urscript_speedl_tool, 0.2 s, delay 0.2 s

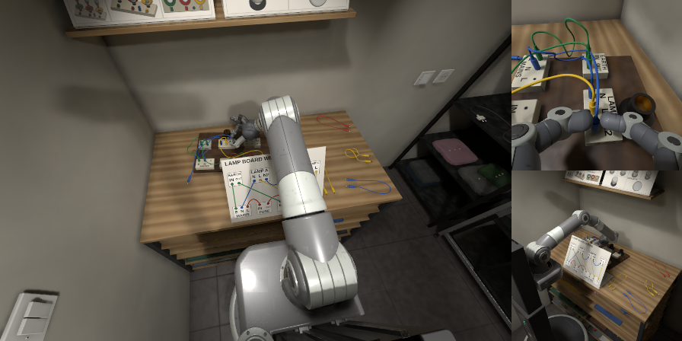R -134 793 762, -82 57 7, 8 0 100, 8, tips 0 -17 158, 30 125 157, 0 14 160, -30 125 157. Base. Head -9 55. Camera 876, 0 82 57, 100 0 0

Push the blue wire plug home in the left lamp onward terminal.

speedl(in_tool([-0.013, -0.004, 0.012, 0.00, 0.00, 0.00]), a=5)
rq_move(255)
set_thumb([0.000, 0.008, 0.000])
set_index([0.000, 0.000, 0.000])
set_middle([0.000, -0.014, 0.000])
set_ring([0.000, 0.000, 0.000])
set_base([0.000, 0.000, 0.00])
set_head([0.00, 0.00])
